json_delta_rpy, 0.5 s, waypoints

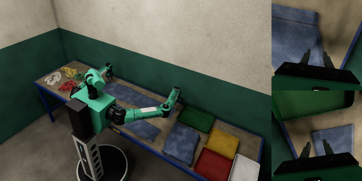R 754 -442 63, 0 0 -100, -100 0 0, 44. L 722 436 61, 0 0 -100, 100 0 0, 44. Base. Camera -703 -946 1470, 64 44 -63, 57 -82 0

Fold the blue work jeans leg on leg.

{"right": {"position": {"x": -6.2, "y": -1.0, "z": -45.4}, "rotation": {"roll": 0.0, "pitch": -0.1, "yaw": 0.0}}, "left": {"position": {"x": 1.4, "y": -1.5, "z": -44.9}, "rotation": {"roll": 0.0, "pitch": 0.2, "yaw": 0.0}}, "base": {"forward": -0.1, "left": 0.0, "turn_left": 0.0}}
